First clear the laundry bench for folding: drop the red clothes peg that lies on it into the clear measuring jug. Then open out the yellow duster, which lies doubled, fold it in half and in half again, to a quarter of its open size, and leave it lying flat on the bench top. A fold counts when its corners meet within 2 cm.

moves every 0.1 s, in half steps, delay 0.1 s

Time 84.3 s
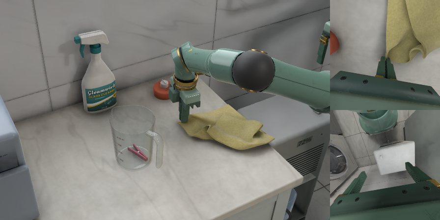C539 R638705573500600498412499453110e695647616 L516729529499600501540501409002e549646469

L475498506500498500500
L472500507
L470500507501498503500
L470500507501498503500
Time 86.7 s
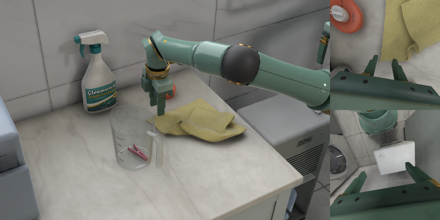C539 R638705573500600498412499453110e695647616 L496723534499600501545501411040e544650480

hold
L503496499
L512490500500502500500
L524482503500504500500
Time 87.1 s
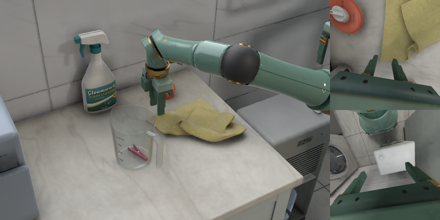C539 R638705573500600498412499453110e695647616 L497723534499600501545501411040e544649480

L538472507500506500500
L550468510500508500500
L555476513500508500500
L557488514500508500500
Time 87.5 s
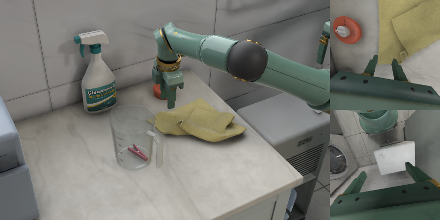C539 R638705573500600498412499453110e695647616 L507717537499600501540501408040e548644477

L557496514500506500500
L557500514498504499500
L561504516499504497500
L561508516501506498500e505492496
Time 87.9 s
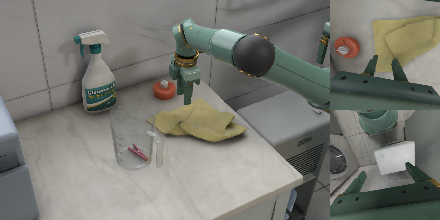C539 R638705573500600498412499453110e695647616 L520717540499600500536501407040e550640476

L548508513e502496497
L534508509501502498500
L518506504
L506500501500502500500
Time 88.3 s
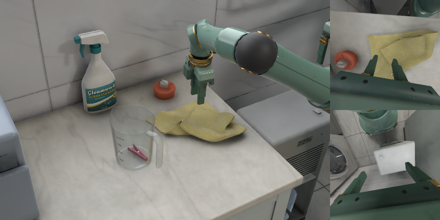C539 R638705573500600498412499453110e695646616 L528719542499600501534501406040e551639476

L501498498
hold
hold
hold
L503498499500506500500
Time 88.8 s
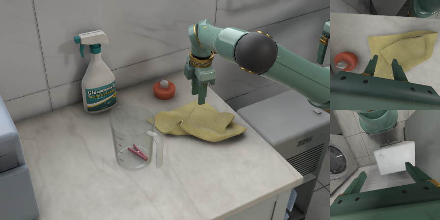C539 R638705573500600498412499453110e695646616 L528719542499600501533501406040e551639476

L506500499500516500500
L507502500500526500500
L507504500497534501500
L507504500497536501500
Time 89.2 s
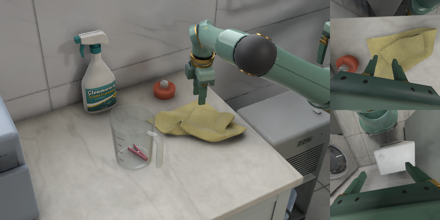C539 R638705573500600498412499453110e695646616 L529719542499600500519501402040e550641475

L506506499498536499500
L506510499498536499500
L506514499499536502500
L504514500499536502500
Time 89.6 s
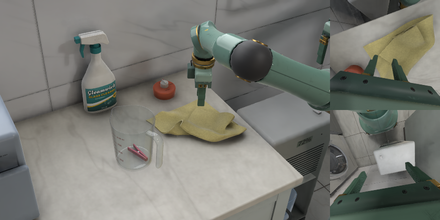C539 R638705573500600498412499453110e695646616 L531721542499600499491499400040e548645474

L503514499498536499500
L503516499498536499500e488528497
L503520499497534501500
L503526499499524502500
